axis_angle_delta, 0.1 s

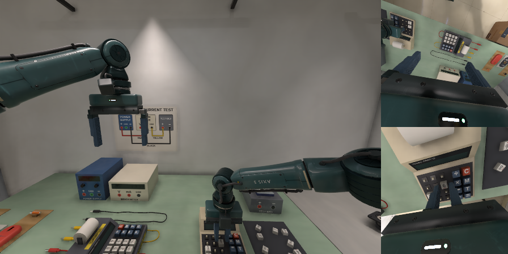R 502 -130 64, 0 0 -100, -9 -100 0, 23. L 485 159 407, 0 0 -100, 0 100 0, 110. Base. Camera 123 -5 515, 98 -5 -20, -5 -100 0

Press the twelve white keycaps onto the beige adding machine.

right position: 1.0 -2.4 1.7; rotation: 0.00 0.00 -1.00 5.5; gripper: 3.2
left position: 0.0 0.0 0.0
base: 0.0 0.0 0.0
